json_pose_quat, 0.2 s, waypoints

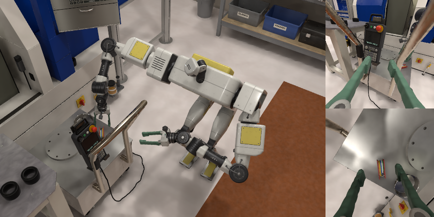R 477 -589 563, 13 -6 -99, 72 -68 14, 84. L 531 -172 762, 42 -88 -22, -91 -40 -10, 48. Camera 1439 598 2269, -57 -39 -73, -57 82 0
{"right": {"position": [0.477, -0.589, 0.563], "rotation": [0.056, 0.916, 0.393, 0.049], "gripper": 0.084}, "left": {"position": [0.531, -0.172, 0.762], "rotation": [0.308, 0.638, -0.451, 0.543], "gripper": 0.048}}

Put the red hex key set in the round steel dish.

{"right": {"position": [0.464, -0.614, 0.521], "rotation": [0.028, 0.923, 0.382, 0.025]}, "left": {"position": [0.531, -0.172, 0.761], "rotation": [0.308, 0.638, -0.450, 0.544]}}
